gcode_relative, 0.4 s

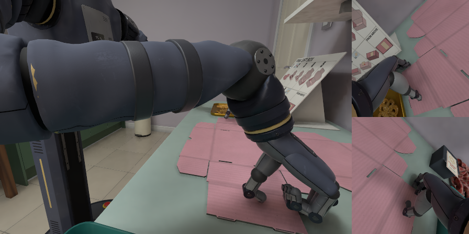R 581 -251 800, -13 0 -99, 99 -3 -13, 27, tips 16 18 107, 16 76 108, 6 44 74, -10 40 66, -22 40 60. L 570 209 819, -8 0 -100, -100 3 8, 92, tips 15 7 124, 21 -99 126, 4 -101 125, -13 -102 122, -28 -100 105. Base. Camera 475 -507 1011, -22 94 -27, 97 23 1

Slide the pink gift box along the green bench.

T1 G91 G1 X-4.1 Y-0.3 Z-0.5 A0.0 B0.0 C0.0 S27.2
T2 G91 G1 X-1.7 Y0.1 Z-0.8 A0.0 B0.0 C0.0 S92.5
T2 M100 (index) 0.7 -2.7 -1.5
